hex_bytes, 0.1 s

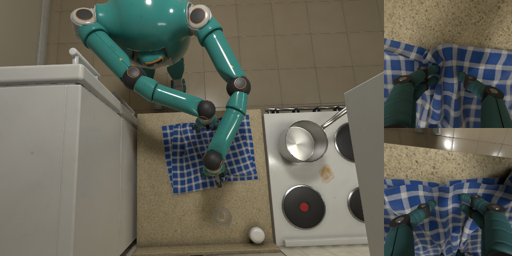R 56 1123 220, 4 99 -10, 98 -2 18, 45, tips 0 -31 145, 12 30 146, -12 30 147. L 92 1124 11, 10 98 -18, -97 6 -25, 37, tips 0 27 145, 12 -26 147, -12 -26 147. Camera 1152, -1 98 19, 100 1 0

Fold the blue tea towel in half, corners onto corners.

8027FF817800800800A468008008008008008008008008007F781381A800800800B5F800800800800800800800800800
